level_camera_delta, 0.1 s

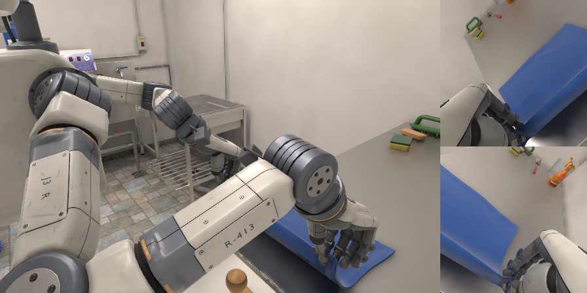R 159 330 332, 2 100 0, 81 -2 58, 0, tips 14 37 124, 21 52 126, 5 51 126, -13 47 121, -28 49 110. L 6 332 552, 1 100 1, -91 1 -42, 0, tips 15 -38 125, 21 -53 126, 3 -52 126, -13 -47 121, -28 -49 110. Camera 441, -1 39 92, 100 4 0

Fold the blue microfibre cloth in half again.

R483492488499500501500t506540478i498478489m500487493r500500500l500500500 L482493489500500501500t506459477i497525488m501511494r500499501l500500500
